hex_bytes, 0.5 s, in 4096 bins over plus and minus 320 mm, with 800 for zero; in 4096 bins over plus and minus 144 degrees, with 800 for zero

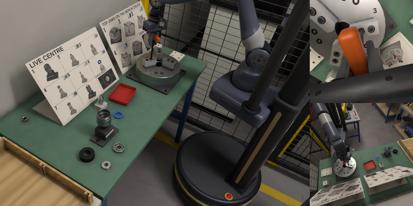R 61 643 1161, 0 100 0, -82 0 -57, 20. Base. Camera 863, 7 67 74, 99 -11 0

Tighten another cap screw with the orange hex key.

8067FF8257FB7FDA30FFD800800800
